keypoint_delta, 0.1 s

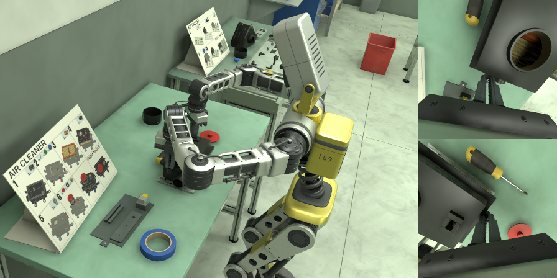R 48 970 1452, 0 100 0, -46 0 89, 7. L -31 969 1250, 0 100 0, 98 0 -18, 7. Base. Camera 1075, 6 56 83, 99 -11 0

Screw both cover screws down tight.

R500501500494499506506499494 L500500500493501499507501501 B500500500
